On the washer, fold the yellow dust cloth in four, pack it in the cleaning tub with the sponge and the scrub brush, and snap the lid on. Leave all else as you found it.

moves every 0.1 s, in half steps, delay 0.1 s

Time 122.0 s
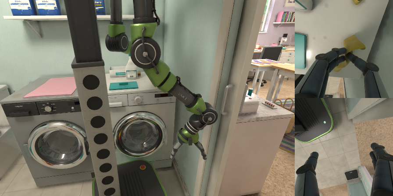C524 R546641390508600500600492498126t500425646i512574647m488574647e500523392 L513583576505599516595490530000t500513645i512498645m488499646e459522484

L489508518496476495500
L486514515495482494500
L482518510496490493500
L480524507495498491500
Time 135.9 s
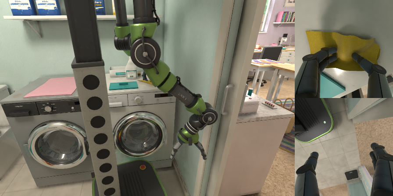C524 R546641390508600500600492498126t500425646i512574647m488574647e500523392 L503606571500600501578501437034t500527645i512476646m488476647e467523503

Lt500496501i500504501m500505500
Li500504501m500505500
Lt500496500i500505500m500506500
Lt500495500i500506500m500506500
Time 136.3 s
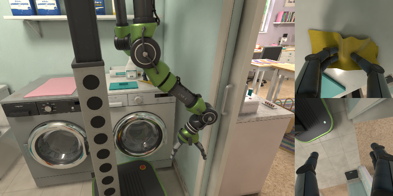C524 R546641390508600500600492498126t500425646i512574647m488574647e500523392 L503606571500600501578501437027t500524646i512479647m488481647e467523503

Lt500495500i500506500m500506500
Lt500495500i500505500m500506500
Lt500495500i500506500m500506500
Lt500495500i500506500m500506500
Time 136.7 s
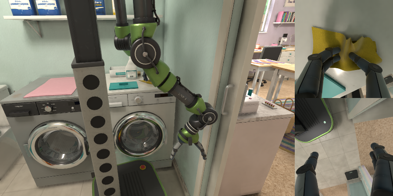C524 R546641390508600500600492498126t500425646i512574647m488574647e500523392 L503606571500600501578501437016t500519645i512486647m488487647e467523503

Lt500495500i500505500m500506499
Lt500495500i500505500m500506499
Lt500497500i500505500m500506500
Lt500501500i500505500m500506500
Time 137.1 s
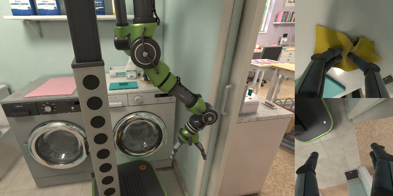C524 R546641390508600500600492498126t500425646i512574647m488574647e500523392 L503606571500600501578501437008t500516646i512490647m488491647e467523503

Li500505500m500506500
Li500506500m500507499
Li500506500m500506499
Li500506500
Lt500497500i500502499m500503499
